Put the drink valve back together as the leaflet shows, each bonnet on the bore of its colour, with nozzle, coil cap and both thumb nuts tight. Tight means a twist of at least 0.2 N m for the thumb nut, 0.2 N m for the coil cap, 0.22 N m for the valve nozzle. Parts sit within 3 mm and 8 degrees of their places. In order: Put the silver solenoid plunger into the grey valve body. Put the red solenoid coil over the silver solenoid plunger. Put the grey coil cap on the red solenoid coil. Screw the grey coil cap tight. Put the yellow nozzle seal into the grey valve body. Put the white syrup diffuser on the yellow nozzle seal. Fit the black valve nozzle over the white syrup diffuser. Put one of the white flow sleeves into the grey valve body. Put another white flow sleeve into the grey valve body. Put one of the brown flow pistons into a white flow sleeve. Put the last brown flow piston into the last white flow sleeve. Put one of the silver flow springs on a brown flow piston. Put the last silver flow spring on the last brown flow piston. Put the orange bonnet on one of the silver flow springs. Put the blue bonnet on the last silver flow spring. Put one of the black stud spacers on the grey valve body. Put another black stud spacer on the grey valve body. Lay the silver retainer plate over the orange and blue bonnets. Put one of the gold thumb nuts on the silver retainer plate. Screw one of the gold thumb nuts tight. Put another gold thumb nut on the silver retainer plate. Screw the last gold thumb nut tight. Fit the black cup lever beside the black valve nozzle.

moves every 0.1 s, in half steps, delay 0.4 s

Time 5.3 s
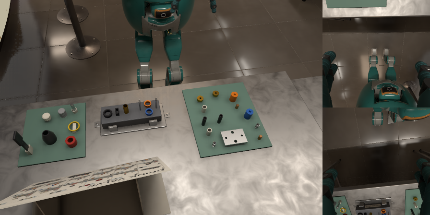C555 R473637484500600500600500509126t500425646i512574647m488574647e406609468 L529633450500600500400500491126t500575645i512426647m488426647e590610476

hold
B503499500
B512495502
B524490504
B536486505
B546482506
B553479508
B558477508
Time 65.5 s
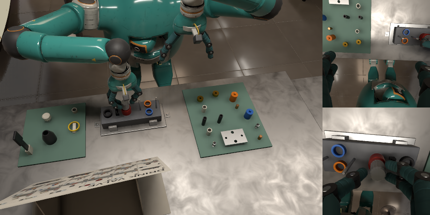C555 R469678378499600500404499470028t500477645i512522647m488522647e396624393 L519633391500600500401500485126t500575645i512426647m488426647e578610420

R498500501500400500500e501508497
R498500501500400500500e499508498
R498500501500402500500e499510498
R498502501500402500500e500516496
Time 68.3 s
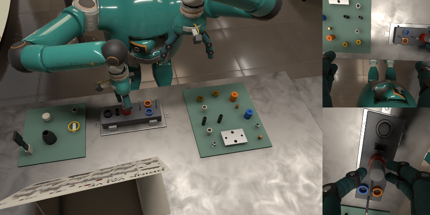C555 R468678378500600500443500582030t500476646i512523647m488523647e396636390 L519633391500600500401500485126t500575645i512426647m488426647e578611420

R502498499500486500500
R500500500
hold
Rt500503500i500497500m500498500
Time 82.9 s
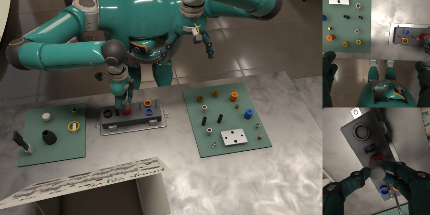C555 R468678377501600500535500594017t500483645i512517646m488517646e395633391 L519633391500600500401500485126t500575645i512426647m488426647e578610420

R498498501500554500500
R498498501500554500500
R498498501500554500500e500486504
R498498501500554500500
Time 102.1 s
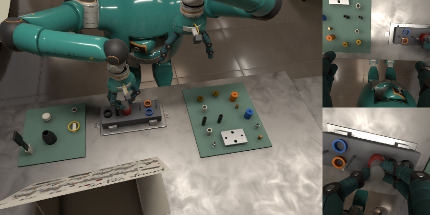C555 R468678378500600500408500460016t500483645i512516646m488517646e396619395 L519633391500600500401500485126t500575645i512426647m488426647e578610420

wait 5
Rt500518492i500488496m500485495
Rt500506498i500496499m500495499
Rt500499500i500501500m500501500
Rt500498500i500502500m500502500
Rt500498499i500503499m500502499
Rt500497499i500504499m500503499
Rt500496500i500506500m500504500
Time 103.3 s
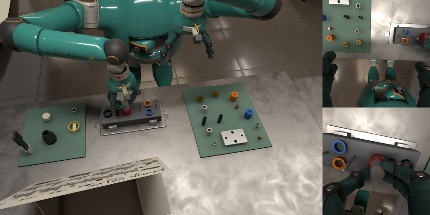C555 R468678378500600500408500461018t500482645i512516647m488518647e396619395 L519633391500600500401500485126t500575645i512426647m488426647e578610420

hold
Ri500503501
hold
hold
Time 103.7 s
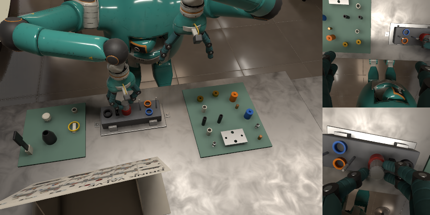C555 R468677378500600500408500462024t500479645i512519646m488520646e396618395 L519633391500600500401500485126t500575645i512426647m488426647e578610420

R501494502
R501486502
R500478500
R499474498
R499476498
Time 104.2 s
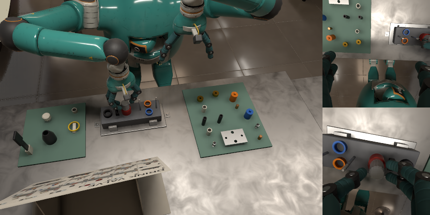C555 R468677378500600500408500462031t500476645i512524647m488523647e396618396 L519633391500600500401500485126t500575645i512426647m488426647e578610420

R500482500
hold
hold
R500500500
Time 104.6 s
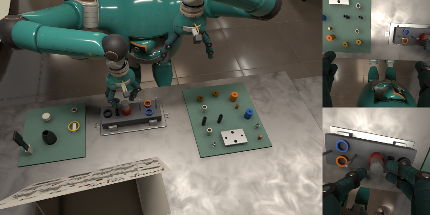C555 R468673378500600500408500462031t500476645i512524647m488523647e396617396 L519633391500600500401500485126t500575645i512426647m488426647e578610420

hold
hold
hold
R500502500
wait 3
R496500497t500491501i500508500m500509500
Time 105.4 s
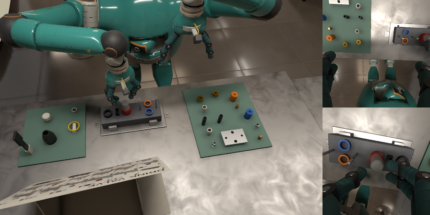C555 R468671378500600500408500462031t500476645i512524647m488523647e396616396 L519633391500600500401500485126t500575645i512426647m488426647e578610420

R490500498500502500500t500487501i500512500m500512500
R480500496t500489500
R469500495500504500500
R456500493500504500500
R449500492500504500500e460500522
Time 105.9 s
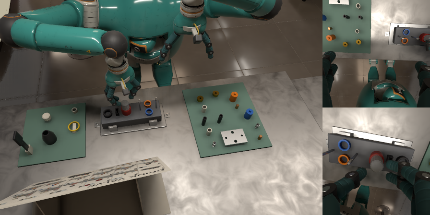C555 R468671378500600500408500462039t500471646i512528647m488527647e395616397 L519633391500600500401500485126t500575645i512426647m488426647e578610420

R446500491500506500500e459500525
R446500491500506500500e459504525
R446504491500506500500e461508524
R445502489500506500500
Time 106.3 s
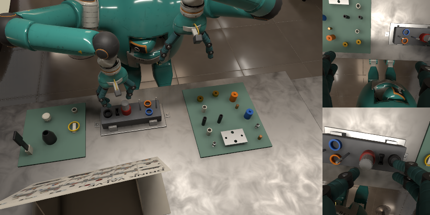C555 R462671377500600500407500464055t500463645i512535647m488535647e390617399 L519633391500600500401500485126t500575645i512426647m488426647e578610420

R445506489500506500500
R446510491500506500500
R448516490500506500500
R450520489501506502500
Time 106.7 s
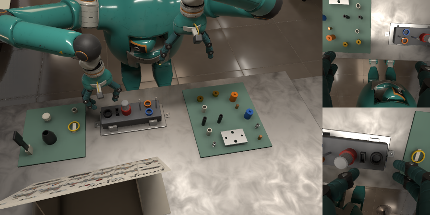C555 R450671375500600500405500468055t500463645i512536647m488535647e381618404 L519633391500600500401500485126t500575645i512426647m488426647e579609420

R453524490501506502500
R453526490498506501500
R451526491498506501500
R454526492500506500500
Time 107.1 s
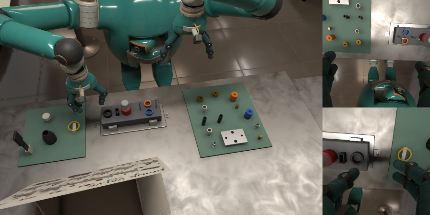C555 R438673372501600500404501473055t500463645i512536647m488535647e373620410 L519633391500600500401500485126t500575645i512426647m488426647e579609420

R458530492500506500500
R462536492500506500500
R472546494500506500500
R485550496500506500500
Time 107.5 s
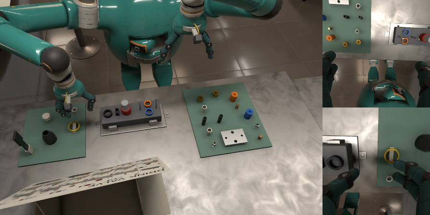C555 R426680370500600500403500478055t500463645i512536647m488535647e366624416 L519633391500600500401500485126t500575645i512426647m488426647e579609420

R495546498
R497536499500504500500
R500524500
R503514501
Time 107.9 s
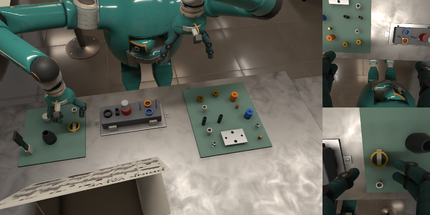C555 R419688369500600500402500482055t500463645i512536647m488535647e364627418 L519633391500600500401500485126t500575645i512426647m488426647e579609420

hold
hold
hold
R500500500
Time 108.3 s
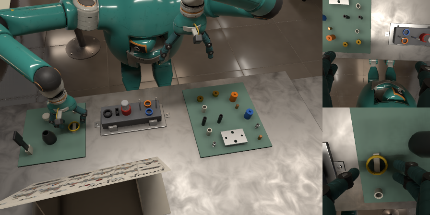C555 R419695368500600500401500484055t500463645i512536647m488535647e363628418 L519633391500600500401500485126t500575645i512426647m488426647e579609420

R500502500
R499506498
R498510501
R498510501
R500510500
R500510500
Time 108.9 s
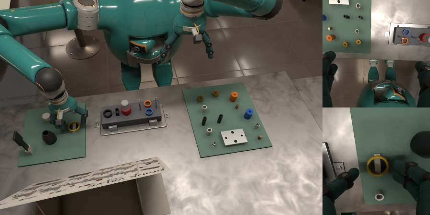C555 R419696369500600500401500484055t500463645i512536647m488535647e363629418 L519633391500600500401500485126t500575645i512426647m488426647e579609420

R500510500
R498510501
R498510501e503496501
R500508500
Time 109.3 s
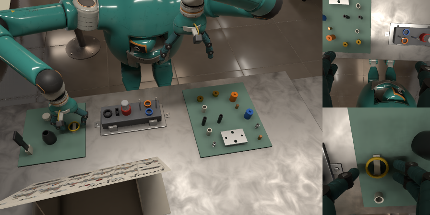C555 R419698369500600500401500485055t500463645i512536647m488535647e363629418 L519633391500600500401500485126t500575645i512426647m488426647e579609420

R500504500
R500502500
hold
hold
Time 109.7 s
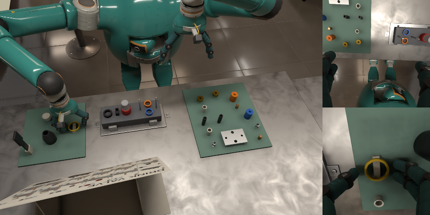C555 R419700369500600500401500485055t500463645i512536647m488535647e364629418 L519633391500600500401500485126t500575645i512426647m488426647e578610420

hold
Rt500505500i500495500m500495500
hold
Rt500505500i500495500m500495500
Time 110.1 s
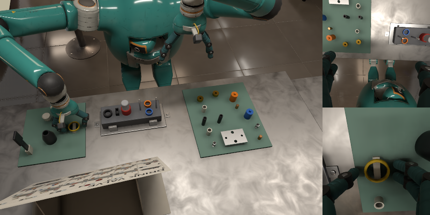C555 R419701369500600500401500485055t500463645i512536647m488535647e364629418 L519633391500600500401500485126t500575645i512426647m488426647e578610420

Rt500505500i500494500m500495500
Rt500505500i500494500m500495500
Rt500505500i500494500m500495500
Rt500505500i500494500m500495500
Rt500501500i500498500m500499500
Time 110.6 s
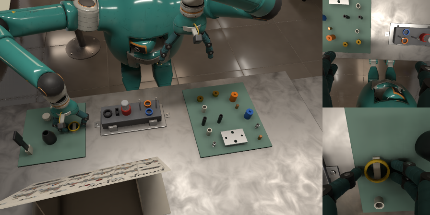C555 R419701369500600500401500484046t500468645i512531647m488530647e364629418 L519633391500600500401500485126t500575645i512426647m488426647e578610420

Rt500504499i500496499m500497499
Rt500506498i500495498m500496498
Rm500496499
Rt500507498m500496499
Ri500495499
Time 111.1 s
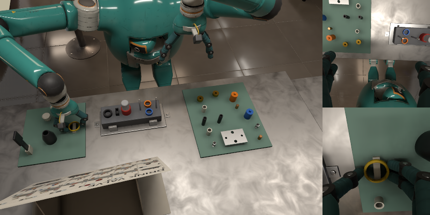C555 R419701369500600500401500484038t500471646i512526647m488526647e364629418 L519633391500600500401500485126t500575645i512426647m488426647e578610420

Rm500495499
hold
hold
hold
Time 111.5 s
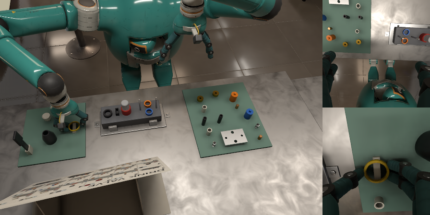C555 R419701369500600500401500484037t500472645i512526647m488526646e364629418 L519633391500600500401500485126t500575645i512426647m488426647e578610420

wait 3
R500498500500498500500
R500494500500494500500
R500488500500486500500
R500482500500480500500
R500476500500474500500
R500470500500466500500
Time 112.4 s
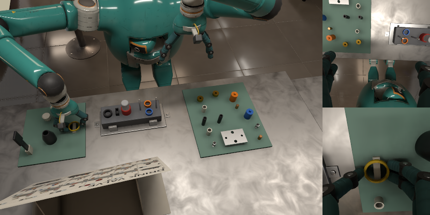C555 R419701369500600500401500484037t500472645i512526647m488526646e364629418 L519633391500600500401500485126t500575645i512426647m488426647e578610420

R500468500500464500500
R499468498500464500500
R499468498500464500500
R500470500500464500500
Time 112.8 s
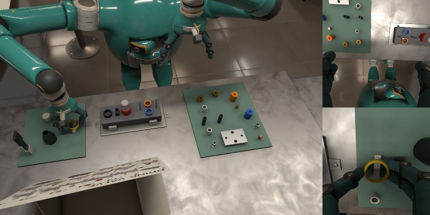C555 R419696369500600500406500467037t500472645i512526647m488526646e363628418 L519633391500600500401500485126t500575645i512426647m488426647e578610420

R505470502500464500500
R511472504500464500500
R521478505500464500500
R527486505501464502500e512488488
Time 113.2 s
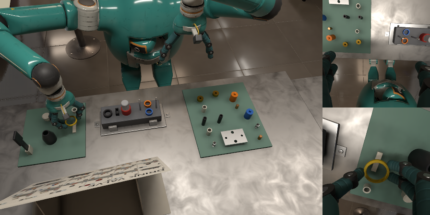C555 R419689369500600500418500442037t500472645i512526647m488526646e363627419 L519633391500600500401500485126t500575645i512426647m488426647e578610420

R529492506501464502500
R532496506500462500500
R531498509500462500500
R530496507500464500500
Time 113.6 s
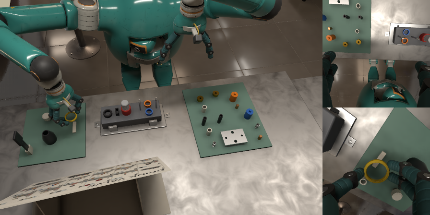C555 R422684369500600500437500422037t500472645i512526647m488526646e365625417 L519633391500600500401500485126t500575645i512426647m488426647e578610420

R530494507500466500500
R532496506499464498500
R530496507499464498500
R529496508500464500500
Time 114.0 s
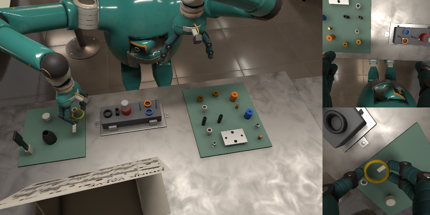C555 R428683371500600500461500408037t500472645i512526647m488526646e368625414 L519633391500600500401500485126t500575645i512426647m488426647e578610420

R530496507500464500500
R532498506500464500500
R532500506500470500500
R537500506500478500500
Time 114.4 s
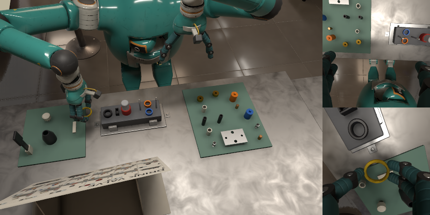C555 R435682372500600499487499401037t500472645i512526647m488526646e371625411 L519633391500600500401500485126t500575645i512426647m488426647e578610420

R542504508500488500500e529492477
R545508509e531494476
R535514507e524498481
R521520505
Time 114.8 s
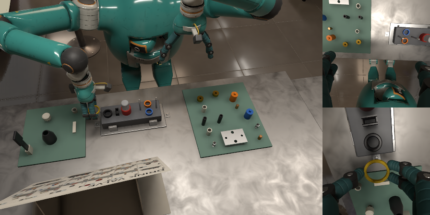C555 R442682374500600499512499401037t500472645i512526647m488526646e376625406 L519633391500600500401500485126t500575645i512426647m488426647e578610420

R509514500
R503512501
hold
R500502500
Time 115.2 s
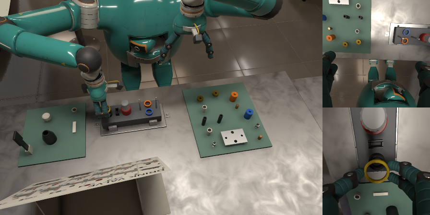C555 R450684376500600499515499401037t500472645i512526647m488526646e381624402 L519633391500600500401500485126t500575645i512426647m488426647e579609420

hold
hold
hold
R500502500
